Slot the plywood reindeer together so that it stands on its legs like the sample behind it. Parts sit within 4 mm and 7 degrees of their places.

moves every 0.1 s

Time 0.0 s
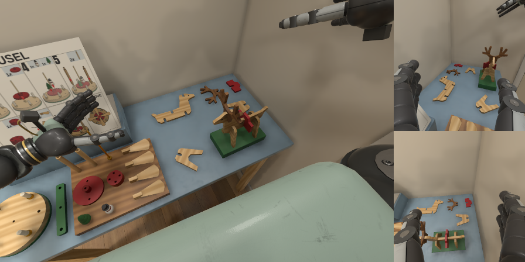C556 R561543354465553577591501541126t500425645i523574647m500574647r477574647e628515235 L434588322573507568568506427126t500576645i523426647m500426647r477426647e394622210

R500499499 L500499499
B498504504
B493515516
B487529531
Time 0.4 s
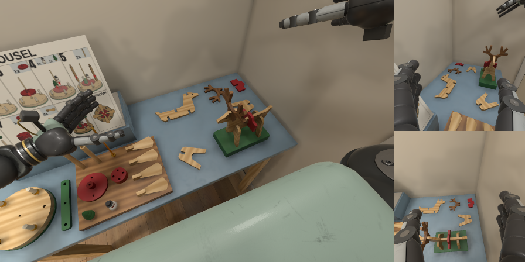C557 R561543353465553577591501541126t500425645i523574647m500574647r477574647e626515234 L434588321573507568568505427126t500576645i523426647m500426647r477426647e393622209

B481541543
B478549550
R497498496 B476551552
B478547549
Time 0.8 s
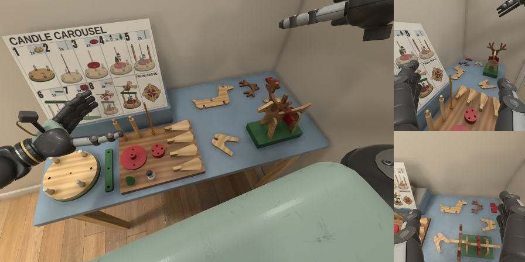C556 R561542353465553577591500541126t500425645i523574647m500574647r477574647e632515235 L435589321573506568568505427126t500576645i523426647m500426647r477426647e398622214

B481539542
B488527529
B494513514
hold
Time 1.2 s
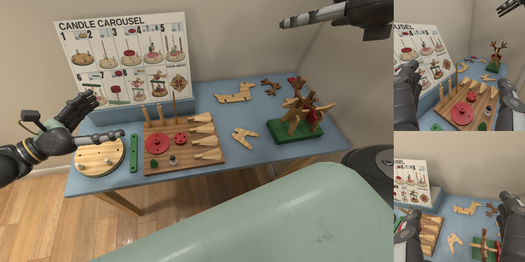C556 R562542354465553577591500541126t500425645i523574647m500574647r477574647e629515237 L435588322573506568568505427126t500576645i523426647m500426647r477426647e396622212

hold
hold
hold
hold
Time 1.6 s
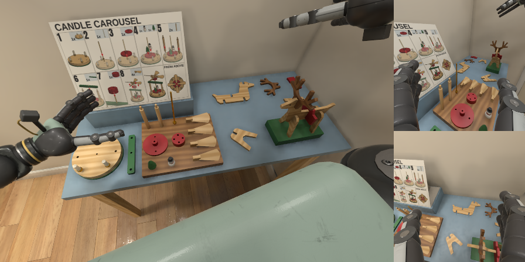C556 R561543354465553577591501541126t500425645i523574647m500574647r477574647e628515235 L434588321573507568568505427126t500576645i523426647m500426647r477426647e394622210

hold
hold
hold
hold
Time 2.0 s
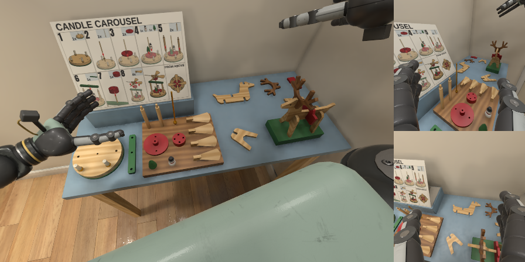C556 R561543354465553577591501541126t500425645i523574647m500574647r477574647e628515235 L434588322573507568568505427126t500576645i523426647m500426647r477426647e394622210

hold
R500496498 L500496498
R500491498e500492500 L500491498e500492500
R500484499e500483501 L500484499e500484499
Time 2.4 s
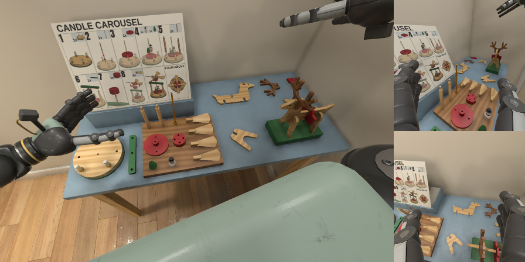C556 R561542354465553577591501541126t500425645i523574647m500574647r477574647e628516235 L435588321573507568568505427126t500576645i523426647m500426647r477426647e394623210

R500479499e500479501 L500479499e500479500
R500474498e500478500 L500475499e498478502
R499474498e499478500 L499474499e498478502
R500477498e500478501 L499477499e500479501
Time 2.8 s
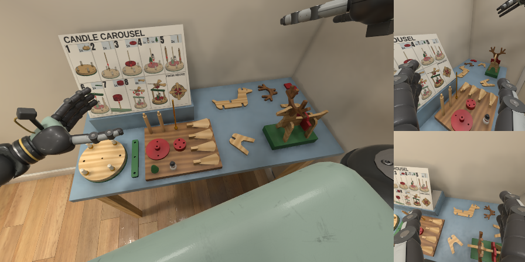C556 R561541353465553577591501541126t500425645i523574647m500574647r477574647e628516235 L434586322573507568568506427126t500576645i523426647m500426647r477426647e393622211

R500478499e500479501 L500478499e501479500
R500478499e500479500 L501479499e500479500
R500479498e500479500 L500479498e500480499
R500479498e500479500 L500478498e500480500
